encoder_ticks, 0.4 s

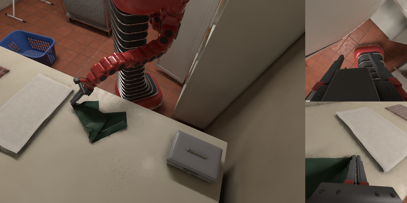R joints 120 24 23 8 3 -20 -168, -595 -465 943, -75 -12 -65, -16 99 0, 2. L joints -6 5 -33 36 -87 -39 -50, 407 169 745, 0 0 -100, 0 -100 0, 80. Torso joints 612. Camera -451 -1032 1750, 29 45 -84, 92 -38 12
3414,2322,2306,2139,2087,1818,139,2,1976,2099,1672,2457,1055,1603,1483,80,612

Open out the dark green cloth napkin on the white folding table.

3425,2331,2298,2124,2074,1827,132,3,1975,2099,1673,2457,1055,1603,1482,80,612
